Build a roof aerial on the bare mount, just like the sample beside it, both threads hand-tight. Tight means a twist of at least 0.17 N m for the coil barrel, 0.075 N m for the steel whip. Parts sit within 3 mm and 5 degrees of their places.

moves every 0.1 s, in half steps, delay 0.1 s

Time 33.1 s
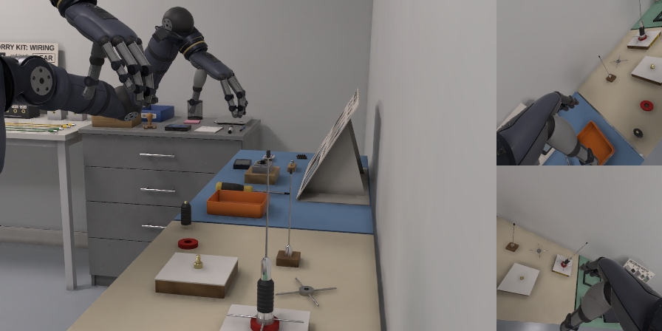C513 R450523473500600500589500455096t515488623i521606624m504606625r487607622l472604602e383496420 L480545586500600500411500545096t515512623i521394624m504394625r487393622l472396602e418549642

hold
Lm500502500
Li498500500m500519499r500511501l500502501
Li496500500m500544485r500542494l502524507
Li495500500m502555462r502563467l506554496
Lm502541456r503551448l507561468
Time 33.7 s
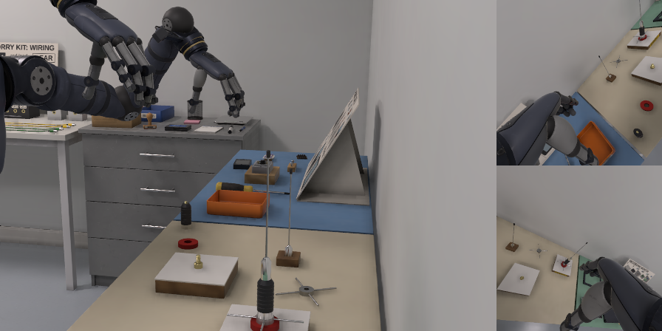C513 R450523473500600500589500455096t515488623i521606624m504606625r487607622l472604602e383496420 L480545586500600500411500545086t515512623i518395624m504428617r487423620l473411608e418549642

Li498500500m502518469l505539455
Ll501511465
Lm500501494l500499484
Lm500500495r500499495l500499494
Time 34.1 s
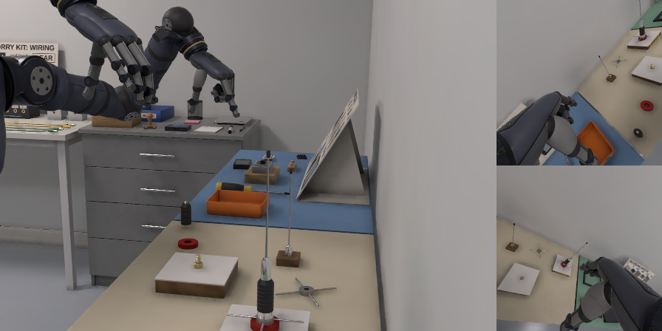C513 R450523473500600500589500455096t515488623i521606624m504606625r487607622l472604602e383496420 L480545586500600500411500545072t515512623i516395624m506457579r490460571l478462564e418549642

R494500489 Ll501500497
R485500473
R479500455 Lr500500499
R474500446
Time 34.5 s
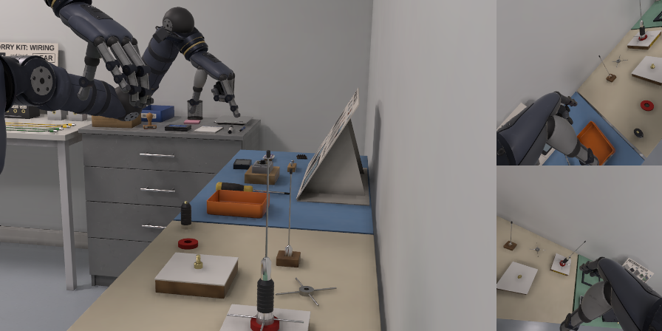C513 R449523469500600500589500455096t515488623i521606624m504606625r487607622l472604602e381496418 L481545587500600500411500545072t515512623i515395624m506456574r490460566l479461560e418549642

R475500451
R482500463
R491500479
hold
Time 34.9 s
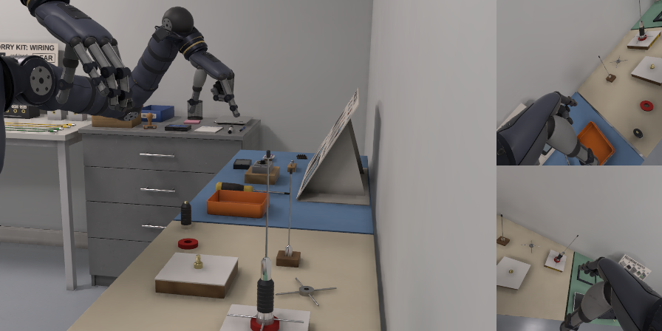C513 R444523460500600500589500455096t515488623i521606624m504606625r487607622l472604602e374499411 L480545586500600500411500545072t515512623i515395624m506456574r490460566l479461560e418549642

hold
hold
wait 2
L499500496
L502500490
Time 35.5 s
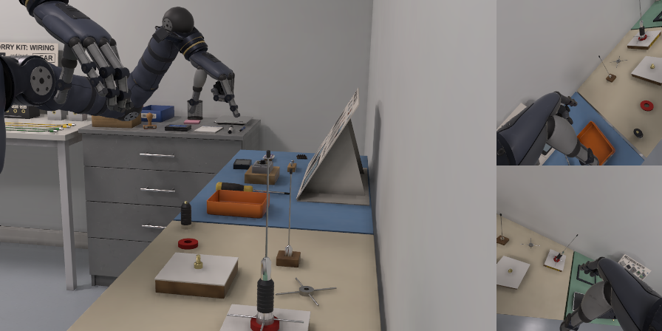C513 R444523460500600500589500455096t515488623i521606624m504606625r487607622l472604602e373499410 L481545586500600500411500545072t515512623i515395624m506456574r490460566l479461560e418549642

L503500485502502499500e507496496
L503500479502504499500e509494498
L504500473500504497500e510490497
L504502471503502497500e510486500
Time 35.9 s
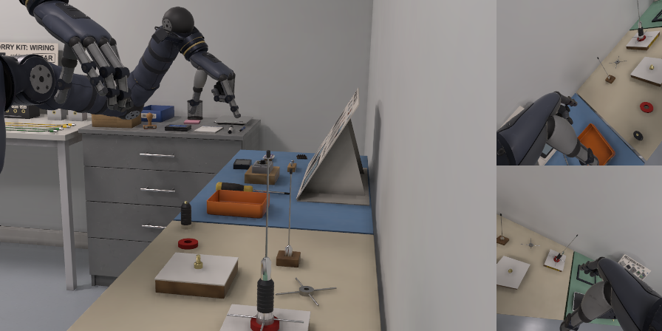C513 R444523460500600500589500455096t515488623i521606624m504606625r487607622l472604602e373499410 L481545583501600501411500546072t515512623i515394624m506456574r490460566l479461560e419547642

L504502468503504497500e512484498
L503504463502504496500e513484494
L503506463502504496500e512482495
L502508465502502496500e510478497
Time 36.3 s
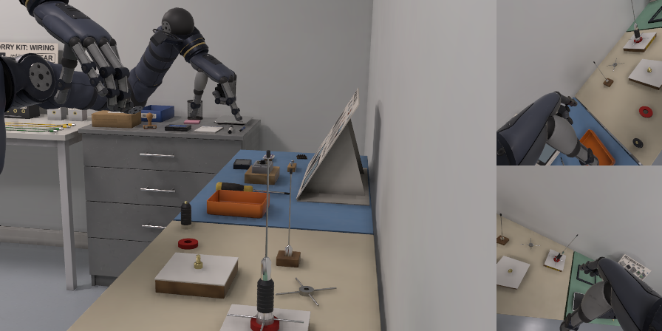C513 R444523460500600500589500455096t515488623i521606624m504606625r487607622l472604602e373499410 L482546576503600503413501549072t515512623i515394624m506456574r490460566l479461560e422543641

L500510466503502497500e510474497
L500510469503502497500e509474498
L500514472502502496500e504476499
L498516476502500496500e500472503
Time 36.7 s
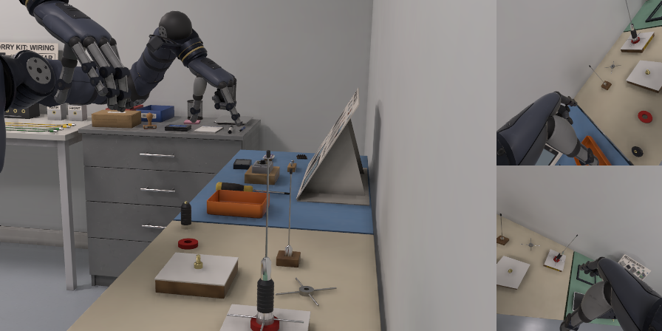C513 R444523460500600500589500455096t515488623i521606624m504606625r487607622l472604602e373499410 L482548569505600505413502550072t515512623i515394624m506456574r490460566l479461560e424538641

L496518483e495470507
L494520487502498499500e495472507
L495522491e492476509
L495524497500496500500e488476510
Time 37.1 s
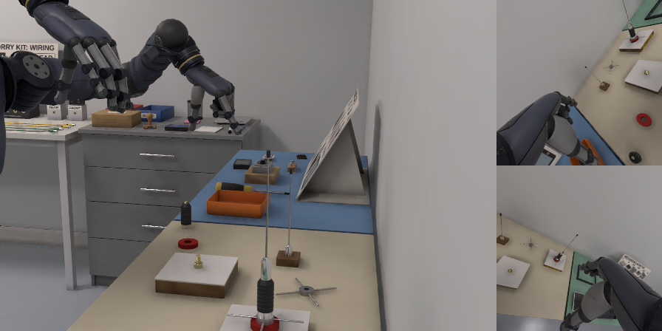C513 R444524460500600500589500455096t515488623i521606624m504606625r487607622l472604602e373499410 L482552565507600507413502550072t515512623i515394624m506456574r490460566l479461560e424532642

L492528499498494501500e483480511
L491526502497494503500e483482511
L491526505497496503500e482484510
L489526506497496503500e482486510
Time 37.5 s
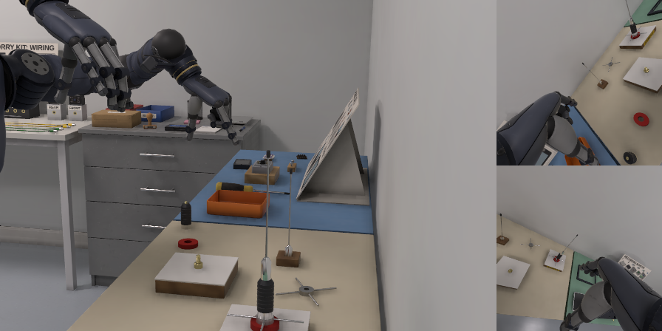C513 R444523460500600500589500455096t515488623i521606624m504606625r487607622l472604602e373498410 L480558565505600507411502547072t515512623i515394624m506456574r490460566l479461560e421528644

L489524506495494504500e482484510
Re502500499 L489524506495494504500e484496508
L491522508495494504500e485500510
L489522506494494502500e485500510
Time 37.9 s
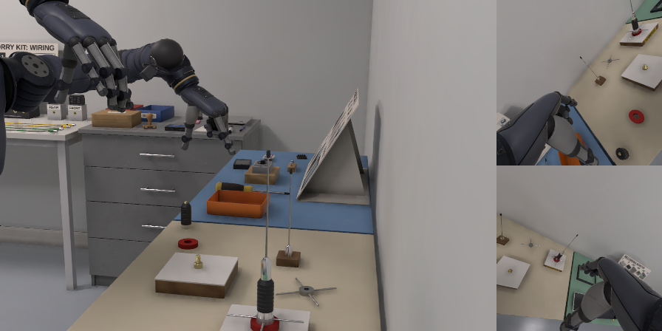C513 R444523460500600500589500455096t515488623i521606624m504606625r487607622l472604602e373499410 L478563566503600504410501543072t515512623i515394624m506456574r490460566l479461560e417525646

L489520506495496504500e488500507
L493514504497498503500e492500506
L494512502498498501500e494502505
L496508501498498501500e495500504
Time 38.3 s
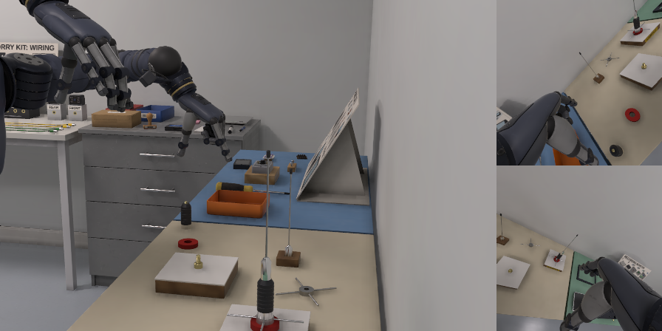C513 R444523460500600500589500455096t515488623i521606624m504606625r487607622l472604602e373499410 L476567567501600501408500540072t515512623i515394624m506456574r490460566l479461560e414525647

Le498502501
hold
hold
L500500500
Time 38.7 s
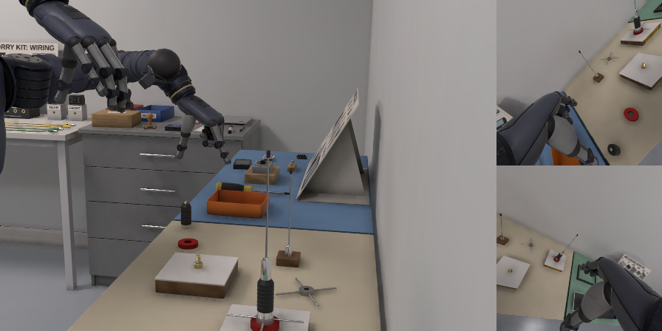C513 R444524460500600500589500455096t515488623i521606624m504606625r487607622l472604602e373499410 L476568567500600500408500539072t515512623i515394624m506456574r490460566l479461560e413526647

hold
L502504496t500495501i500505501
L509518482500498500500t500488501i500511501
L515536464t500488501i500512501
L516554448500496500500t500489499i500514494
